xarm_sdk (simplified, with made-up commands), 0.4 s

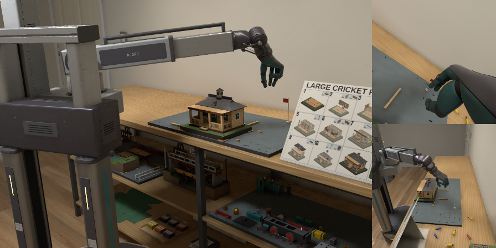R 459 -637 210, 0 8 -100, 90 -43 -4, 26, tips 15 27 122, 24 67 123, 6 69 123, -9 31 78, -18 32 70. Base. Camera -1293 -1067 550, 87 41 -27, 41 -91 -5
arm.set_servo_cartesian([458.6, -637.1, 209.9, -177.8, -4.0, 64.3])
arm.set_gripper_position(236)
arm.move_thumb(14.7, 26.9, 122.1)
arm.move_index(23.8, 67.0, 123.4)
arm.move_middle(6.3, 68.6, 122.8)
arm.move_ring(-8.7, 31.3, 78.1)
arm.move_little(-18.3, 32.2, 70.2)
base.move(0.0, 0.0, 0.0)

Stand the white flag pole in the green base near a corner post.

arm.set_servo_cartesian([524.4, -680.2, 171.7, -179.1, -10.4, 65.6])
arm.set_gripper_position(152)
arm.move_thumb(15.2, 32.1, 122.0)
arm.move_index(23.4, 62.5, 122.5)
arm.move_middle(6.3, 63.4, 123.0)
arm.move_ring(-9.0, 31.2, 77.4)
arm.move_little(-17.9, 32.5, 70.6)
